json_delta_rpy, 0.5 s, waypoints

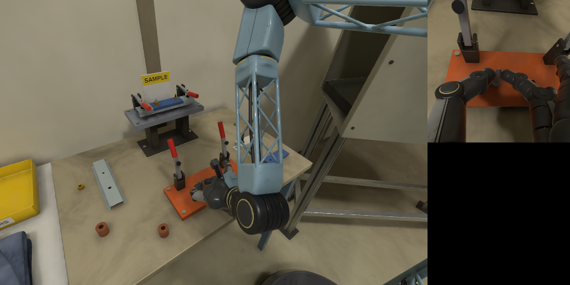R 592 79 73, 76 -31 -57, -34 -94 5, 7, tips 0 -17 176, 30 98 176, 0 14 178, -30 98 175. Base. Camera 334 421 583, 45 -65 -62, -80 -60 5

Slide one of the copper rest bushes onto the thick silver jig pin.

{"arm": {"position": {"x": -31.9, "y": 80.7, "z": 13.3}, "rotation": {"roll": -0.7, "pitch": 1.5, "yaw": -0.4}, "grip": 0.25, "thumb": {"thumb_x": 0.0, "thumb_y": -16.7, "thumb_z": 0.0}, "index": {"index_x": 0.0, "index_y": 22.3, "index_z": -14.3}, "middle": {"middle_x": 0.0, "middle_y": 16.5, "middle_z": -0.3}, "ring": {"ring_x": 0.0, "ring_y": 22.3, "ring_z": -14.3}}, "base": {"forward": 0.1, "left": 0.0, "turn_left": 0.0}}
